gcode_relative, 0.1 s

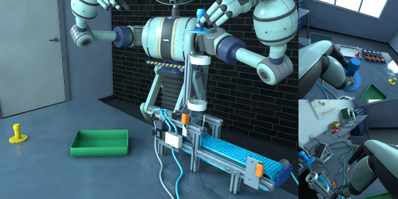R 524 92 498, -27 72 -64, 94 34 0, 40, tips 15 9 124, 15 84 125, 6 44 74, -10 40 66. L 519 391 450, 15 -74 -66, -98 -20 0, 6, tips 15 -32 124, 16 -61 125, 7 -45 62, -11 -43 56. Camera 1216 749 467, -76 -58 -30, -62 79 2

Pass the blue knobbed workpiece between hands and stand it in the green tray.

T2 G91 G1 X0.8 Y-22.7 Z1.1 A0.0 B0.0 C-0.9 S0.0
T2 M100 (thumb) 1.0 -0.2 0.1
